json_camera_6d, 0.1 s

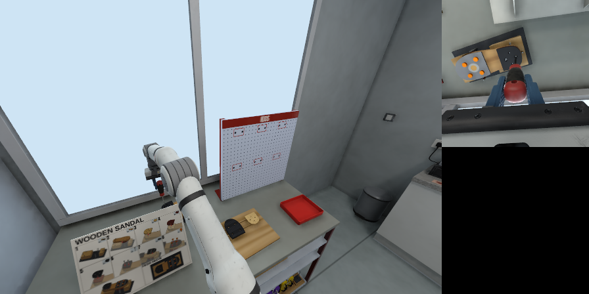R -340 218 834, 0 90 44, -91 18 -37, 31. Base. Camera 843, 0 -90 -43
{"arm": {"position": [-0.340, 0.218, 0.834], "rotation": [0.417, 0.400, -0.816, -0.909, 0.184, -0.374], "gripper": 0.031}, "base": [0.000, 0.000, 0.000]}

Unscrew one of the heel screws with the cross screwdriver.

{"arm": {"position": [-0.340, 0.212, 0.831], "rotation": [0.340, 0.413, -0.845, -0.940, 0.151, -0.305], "gripper": 0.022}, "base": [0.000, 0.000, 0.000]}
